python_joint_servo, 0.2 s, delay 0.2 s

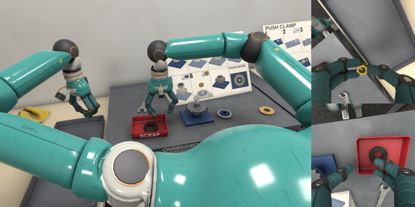R joints 138 27 -82 82 110 -88 -2, 457 106 81, 1 1 -100, 8 100 1, 43, tips 0 -31 146, 12 30 147, -12 30 147. L joints 139 100 -96 105 -70 96 85, 462 384 112, 0 0 -100, 62 79 0, 10, tips 0 15 129, 12 -13 130, -12 -13 130. Torso joints 356. Base. Camera -152 200 515, 83 -10 -54, -16 -98 -7
right.servo_j([2.414, 0.480, -1.434, 1.425, 1.923, -1.542, -0.035])
right.gripper.move(0.043)
right.move_thumb(0.000, -0.031, 0.146)
right.move_index(0.012, 0.030, 0.147)
right.move_middle(-0.012, 0.030, 0.147)
left.servo_j([2.434, 1.753, -1.674, 1.831, -1.226, 1.682, 1.481])
left.gripper.move(0.010)
left.move_thumb(0.000, 0.015, 0.129)
left.move_index(0.012, -0.013, 0.130)
left.move_middle(-0.012, -0.013, 0.130)
torso.move(0.356)
base.move(0.000, 0.000, 0.000)

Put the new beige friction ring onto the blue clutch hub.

right.servo_j([2.427, 0.766, -1.409, 1.672, 1.976, -1.584, -0.073])
right.gripper.move(0.044)
left.servo_j([2.440, 1.754, -1.670, 1.829, -1.224, 1.689, 1.482])
left.gripper.move(0.000)
left.move_thumb(0.000, 0.011, 0.127)
left.move_index(0.012, -0.010, 0.129)
left.move_middle(-0.012, -0.010, 0.128)
torso.move(0.354)
